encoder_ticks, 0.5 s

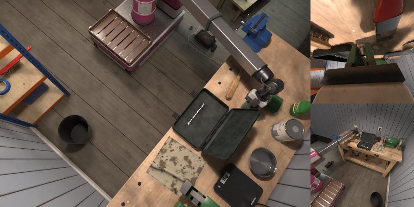R joints -71 99 321 342 -27 -91 73, 415 1119 63, 47 -4 -88, 8 100 0, 18. Camera 1004 840 1081, -26 -10 -96, -64 76 9
1241,3174,321,342,1738,1014,2880,18

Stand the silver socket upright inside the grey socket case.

1249,3193,296,317,1738,999,2864,12
